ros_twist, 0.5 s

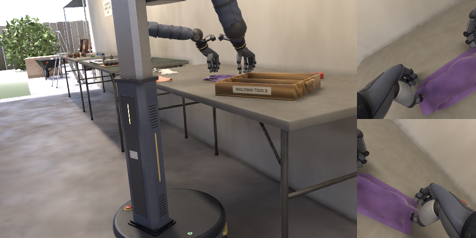R 549 -96 855, -5 7 -100, 99 -9 -6, 29, tips 14 25 124, 21 69 126, 4 69 125, -12 69 122, -27 71 109. L 567 105 855, -7 -7 -100, -99 10 6, 29, tips 15 -25 124, 21 -69 125, 4 -68 125, -12 -69 122, -27 -71 109. Base. Camera -1033 -1038 1086, 72 65 -25, 65 -75 -8

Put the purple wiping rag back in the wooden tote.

right_twist: {linear: {x: -0.001, y: 0.000, z: -0.013}, angular: {x: 0.00, y: 0.02, z: 0.00}}
right_gripper: {position: 0.029}
right_thumb: {thumb_x: 0.000, thumb_y: 0.000, thumb_z: 0.000}
right_index: {index_x: 0.000, index_y: 0.000, index_z: 0.000}
right_middle: {middle_x: 0.000, middle_y: 0.000, middle_z: 0.000}
right_ring: {ring_x: 0.000, ring_y: 0.000, ring_z: 0.000}
right_little: {little_x: 0.000, little_y: 0.000, little_z: 0.000}
left_twist: {linear: {x: -0.001, y: -0.001, z: -0.013}, angular: {x: 0.02, y: 0.01, z: 0.00}}
left_gripper: {position: 0.028}
left_thumb: {thumb_x: 0.000, thumb_y: 0.000, thumb_z: 0.000}
left_index: {index_x: 0.000, index_y: 0.000, index_z: 0.000}
left_middle: {middle_x: 0.000, middle_y: 0.000, middle_z: 0.000}
left_ring: {ring_x: 0.000, ring_y: 0.000, ring_z: 0.000}
left_little: {little_x: 0.000, little_y: 0.000, little_z: 0.000}
cmd_vel: {linear: {x: 0.000, y: 0.000}, angular: {z: 0.000}}
